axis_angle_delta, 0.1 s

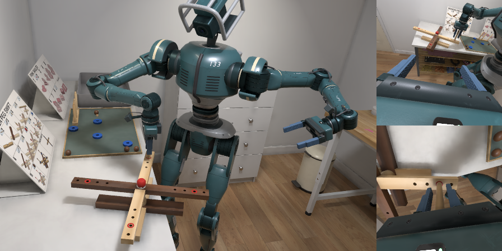R 347 -98 145, 0 0 -100, -79 -61 0, 34. L 209 426 302, 49 -79 -37, -85 -53 0, 110. Base. Camera 1284 442 796, -83 -34 -44, -42 90 10

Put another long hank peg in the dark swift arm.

right position: 0.5 -0.8 1.1
left position: 0.0 0.0 0.0
base: 0.0 0.0 0.0
